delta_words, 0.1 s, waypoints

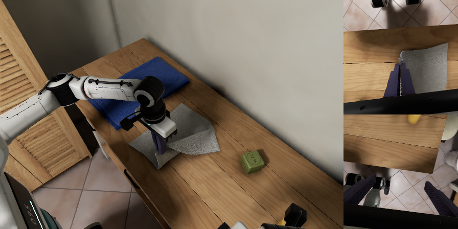R 125 580 47, 0 100 0, 64 0 -77, 128. L -51 686 406, 6 100 -5, -70 8 71, 4. Camera 813, -2 78 63, 100 2 0

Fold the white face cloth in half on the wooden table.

R right 0 tipaway 0 L left 60 down 10 away 60 tipnear 2 tipright 2 close 2
